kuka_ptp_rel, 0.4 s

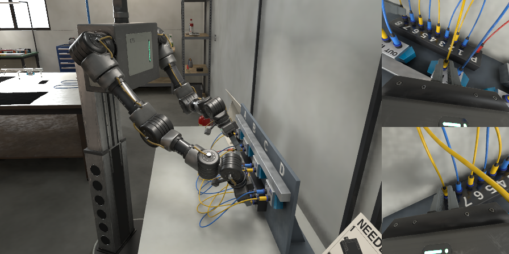R joints 37 -4 25 43 -28 -68 -12, 666 -193 69, 26 41 -88, -37 88 30, 12. L joints 28 3 -49 91 3 -83 74, 579 14 187, 56 -5 -83, -37 88 -30, 12. Torso joints 931. Base. Camera 782 -1122 731, -33 87 -37, 94 35 0

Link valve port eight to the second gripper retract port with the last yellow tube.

R: PTP_REL {A1 2.19, A2 0.57, A3 -0.98, A4 -4.62, A5 1.95, A6 2.33, A7 -1.06}
R: GRIP(0.0)
L: PTP_REL {A1 0.03, A2 -0.42, A3 1.61, A4 -1.39, A5 -0.66, A6 1.02, A7 -0.94}
L: GRIP(0.2)
SET_base({forward -0.3, left 0.0, turn_left -0.05})
